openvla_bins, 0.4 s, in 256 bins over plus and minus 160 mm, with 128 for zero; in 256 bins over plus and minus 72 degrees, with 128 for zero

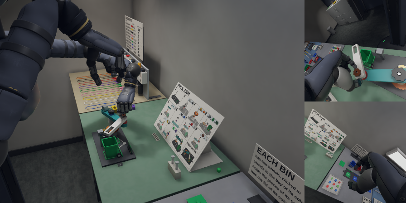R -113 -58 603, -1 88 47, 93 -16 33, 23, tips 14 21 124, 15 74 125, 6 43 74, -10 40 66, -21 39 59. L -144 60 1160, -2 88 48, 32 -45 83, 19, tips 15 -24 124, 15 -70 126, 6 -44 73, -10 -40 66, -22 -40 59. Base. Camera 788, 1 -88 -47

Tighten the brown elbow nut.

128 128 128 128 128 128 62 128 128 128 128 128 128 128 128 128 128 128 128 128 128 128 128 127 128 129 66 95 50 128 128 128 128 128 128 128 128 128 128 128 128 128 128 127 128 128 128
